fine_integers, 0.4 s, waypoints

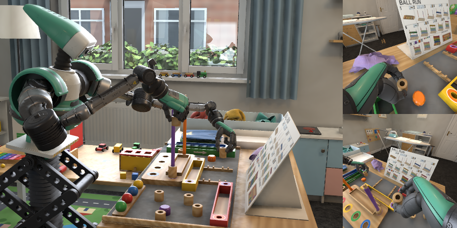R 549 -200 276, -9 52 -85, 99 17 0, 14, tips 16 26 124, 15 66 125, 7 45 63, -10 43 56, -22 42 51. L 704 242 55, -14 -51 -85, -96 26 0, 25, tips 15 -25 125, 24 -64 126, 6 -64 125, -9 -40 59, -21 -39 54. Base. Camera 731 -1541 549, -14 97 -19, 99 15 1
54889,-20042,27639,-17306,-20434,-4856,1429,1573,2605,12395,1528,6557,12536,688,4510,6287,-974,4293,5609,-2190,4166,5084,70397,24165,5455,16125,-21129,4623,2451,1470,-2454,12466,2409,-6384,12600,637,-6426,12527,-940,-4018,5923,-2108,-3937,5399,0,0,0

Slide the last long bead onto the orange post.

54860,-20030,27665,-17308,-20438,-4858,46,1630,3712,12112,1633,5516,12248,686,4519,6289,-992,4232,5591,-2157,4168,5076,68271,23810,13071,16111,-21128,4639,949,1568,-3605,12216,2299,-5719,12415,603,-6081,12423,-1021,-4152,5712,-2123,-4076,5235,12,0,0
